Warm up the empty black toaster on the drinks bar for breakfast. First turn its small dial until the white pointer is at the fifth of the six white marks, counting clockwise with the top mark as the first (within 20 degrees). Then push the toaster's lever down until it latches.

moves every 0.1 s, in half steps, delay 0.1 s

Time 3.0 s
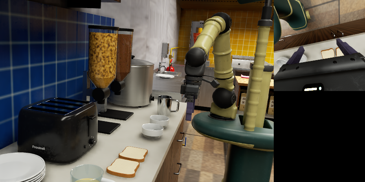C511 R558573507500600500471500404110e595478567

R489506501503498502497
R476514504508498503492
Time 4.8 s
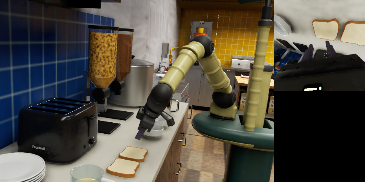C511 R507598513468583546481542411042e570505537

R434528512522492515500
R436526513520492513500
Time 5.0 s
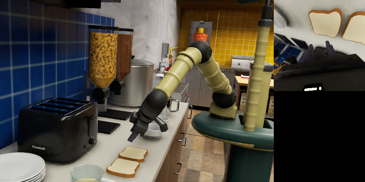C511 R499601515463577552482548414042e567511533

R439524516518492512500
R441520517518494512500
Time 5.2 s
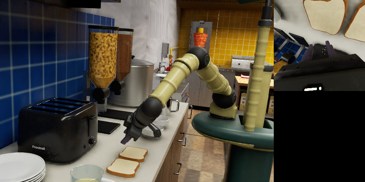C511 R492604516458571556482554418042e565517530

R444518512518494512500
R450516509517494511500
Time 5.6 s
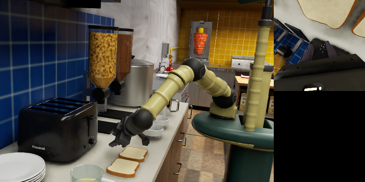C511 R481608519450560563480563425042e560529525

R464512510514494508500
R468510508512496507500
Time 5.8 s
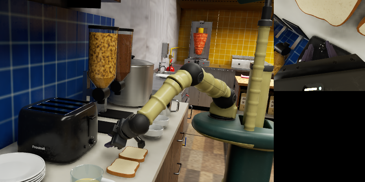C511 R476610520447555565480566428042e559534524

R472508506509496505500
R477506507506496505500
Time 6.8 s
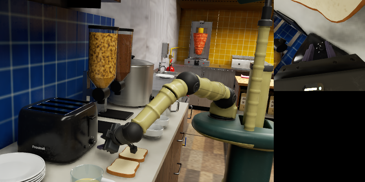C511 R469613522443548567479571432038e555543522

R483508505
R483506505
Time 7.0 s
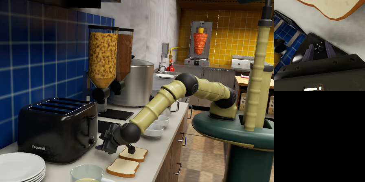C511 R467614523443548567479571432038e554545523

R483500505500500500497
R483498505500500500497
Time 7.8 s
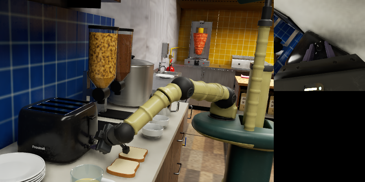C511 R461615524444548567479571432035e551549525

hold
R501498498500500500495
R500498497500500500465
hold
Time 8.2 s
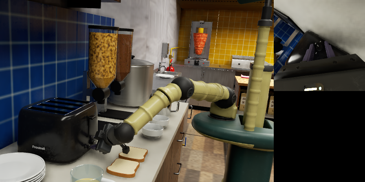C511 R461615524444548567479571433035e551549525

hold
hold
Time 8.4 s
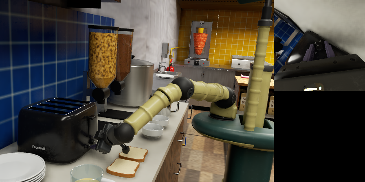C511 R461615524444548567479571432035e551549525

hold
hold
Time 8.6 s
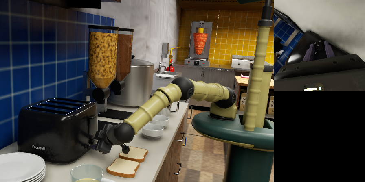C511 R461615524444547568479571433024e551549525

hold
hold
R500502497494500501500
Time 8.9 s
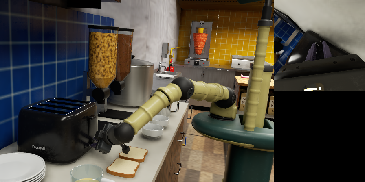C511 R461615524444547568479571433023e551549525

R500502497490500503500
R500502497488500503500e497480510
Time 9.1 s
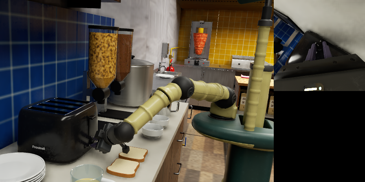C511 R461615524443549567478569431023e551549525

R500502497488500503500
R500502497485498503500
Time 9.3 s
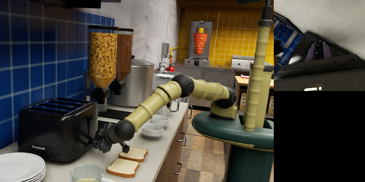C511 R461615524443551565477566428023e551547526

R500502497483498505500
R500502497481500505500
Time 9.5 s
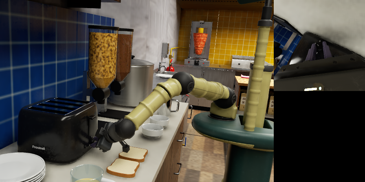C511 R461615524442553561476561424023e551544527

R500502497481500505500
R500502497478500505500
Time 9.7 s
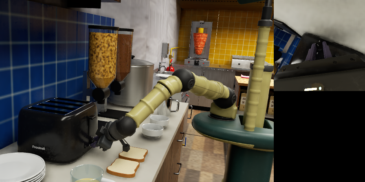C511 R461615524441556558475555420023e551541527

R498502496478500505500
R500502497477500507500
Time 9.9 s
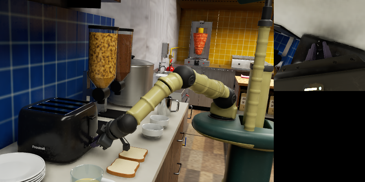C511 R461615524439559553474548416023e552538528

R500502497475498506500
R500502497474498507500
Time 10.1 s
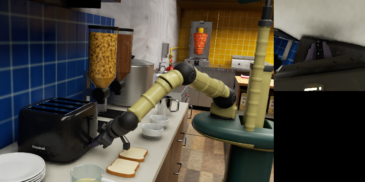C511 R461615524437562547472539412023e552534529

R500502497474500507500
R501502496474500507500
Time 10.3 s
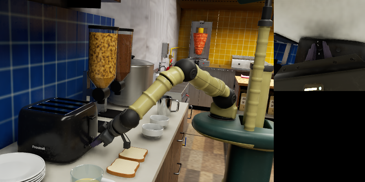C511 R461615523435564541472530409023e553531531

R501502496471500508500
R499500494471500508500
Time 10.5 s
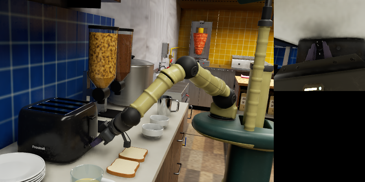C511 R461615523433566534471519406023e555528531

R499500494471500508500
R499500494471500508500
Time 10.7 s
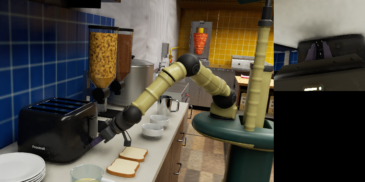C511 R461615523431567527470508405023e556525532

R498500496471498508500
R498500496473498509500e527502473
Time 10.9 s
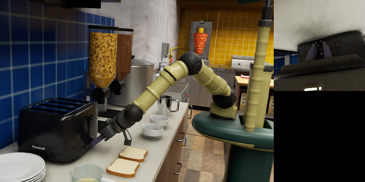C511 R461615523429568519470496405023e558524531

R498502496475500509500
R500506500478502505500
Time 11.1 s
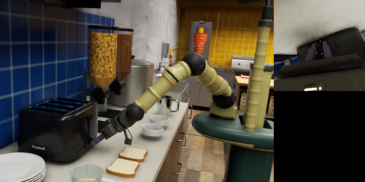C511 R461615523427567512471485405023e561523528

R500506500482500504500
R500504497483500505500
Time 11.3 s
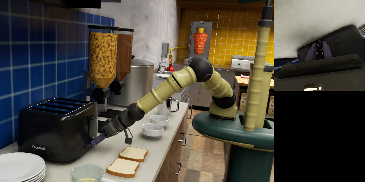C511 R461614523426566506471477407023e567528520

R500504497482500506500
R498502496477500507500
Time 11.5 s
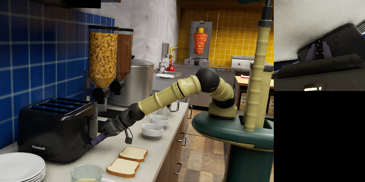C511 R461614523424565502472470409023e572537512

R498502496474500507500
R498502496474500507500
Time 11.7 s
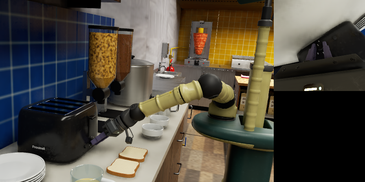C511 R461614523422562496473460412023e575542509

R498502496474500507500
R498502496474500507500
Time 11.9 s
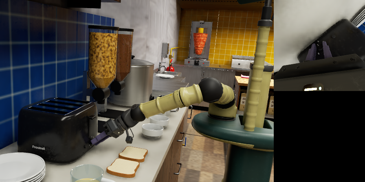C511 R461614523420559490474451417023e575546507

R498502496477500507500
R498502496479498507500e495526496
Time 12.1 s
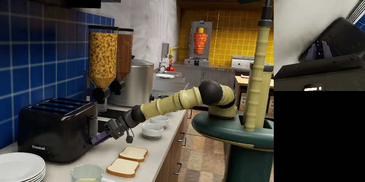C511 R461614523418555484476442422023e575549507

R498500496479498507500
R498500496479500507500
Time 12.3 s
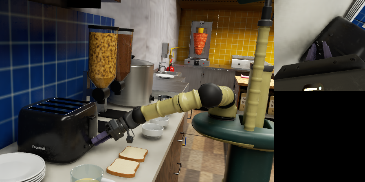C511 R461614522417552479478435427023e575551506

R498500496481500505500
R498502496482500504500
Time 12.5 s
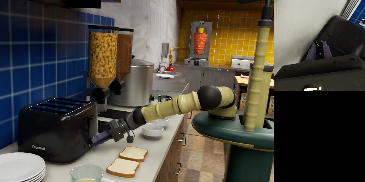C511 R461614522416548476479429433023e575553506

R498502496483498505500e496516499
R498500496486498504500
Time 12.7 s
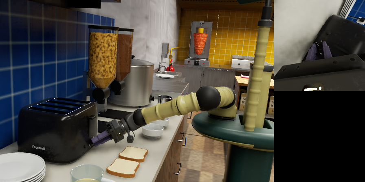C511 R461614522415545473480424438023e574554506

R498500496488500503500
R498500496489500501500
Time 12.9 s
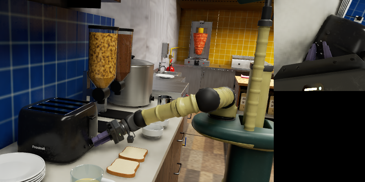C511 R461614522414542470482421441023e573556506

R498500496492500501500
R498500496496500502500
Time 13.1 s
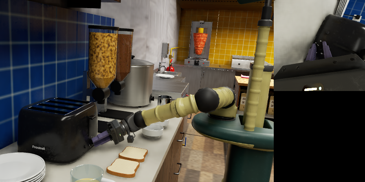C511 R461614522414540469482419445023e573556506

hold
hold
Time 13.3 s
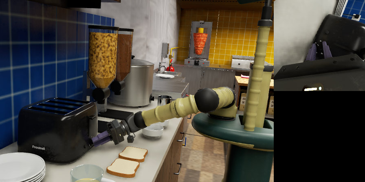C511 R461614522414539469482418446023e573556506

R500500497500498500514
R500500497500498500513
R500500500
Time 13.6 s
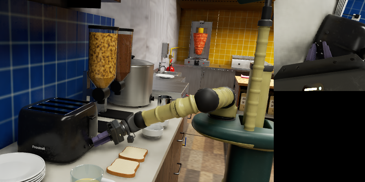C511 R461614522414539468483418446030e573556507

R503500502
R510500500
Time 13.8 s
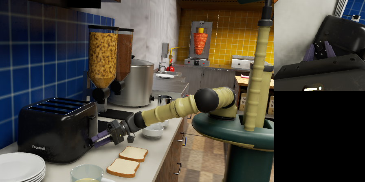C511 R461614522414539468483418446036e572556507

R517500495
R522498492e523506487
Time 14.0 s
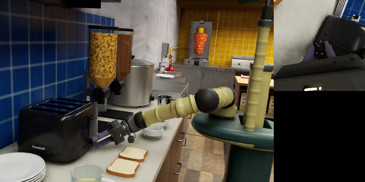C511 R462614522414539468483418446036e573556506

R523498493e522502489
R514500496e512498494
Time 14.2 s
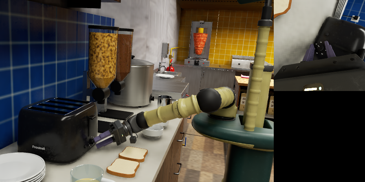C511 R464614521414539468483418446036e575556505

hold
R500500500
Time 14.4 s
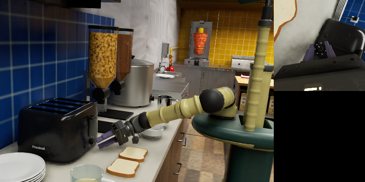C511 R466614520414539468483418446036e577556504

hold
hold
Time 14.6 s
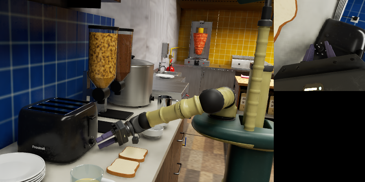C511 R466614520414539468483418446036e577556504

hold
R503498500506500499497
R508498499510500497500
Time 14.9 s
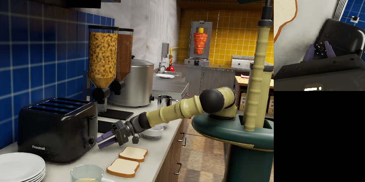C511 R466614520414539468483418446036e577556504

R510494497512500497500
R510490497515502497494
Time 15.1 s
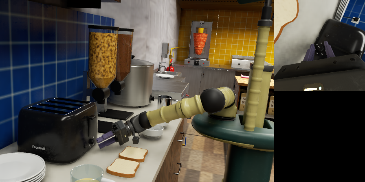C511 R467614520414541469482420443033e578555504

R510484497519502495500
R509478495522500495495e524470496
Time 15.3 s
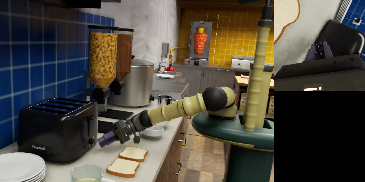C511 R468613520415544472481424438027e580553503

R509472492525500494500
R509466492526502493494
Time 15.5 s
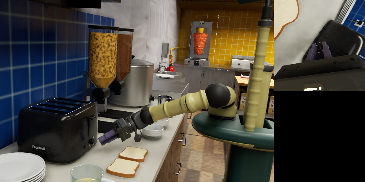C511 R469610519415548476480429432022e582550503

R509456489526502493500
R506450489528500494494
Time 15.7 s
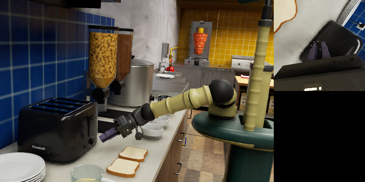C511 R470607518417552481477437426016e585544504

R503446490529500492500e511416531
R500446490530502491500
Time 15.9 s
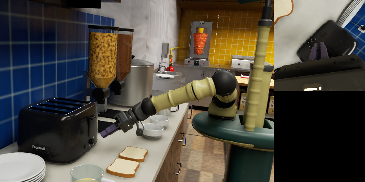C511 R471602517418556487476446419010e587536506

R498454493525502494500
R495466496518500496500
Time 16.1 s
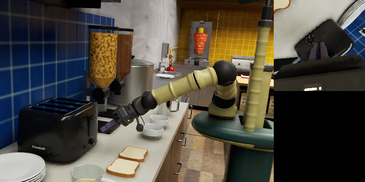C511 R471596516420560494474456414010e587525511

R495474496515500497500
R494470495515500497490e446420597
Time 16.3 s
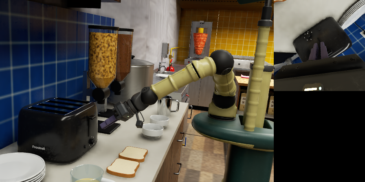C511 R470592515421561499473463411010e584517517

R492460497519500495500e442436599
R490454497525500494500e451460578
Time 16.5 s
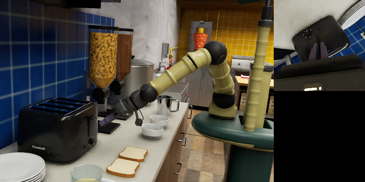C511 R469589515421562502473468409010e578508527

R487462497526500493500e461486549
R483468499526502493500
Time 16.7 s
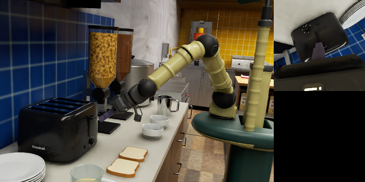C511 R468584514422563508472478407000e573503536

R482478501525502491500
R480486502522500492500
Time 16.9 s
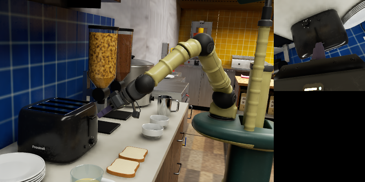C511 R466580514424563515471488405000e570504539

R479492504515500497500
R478496505
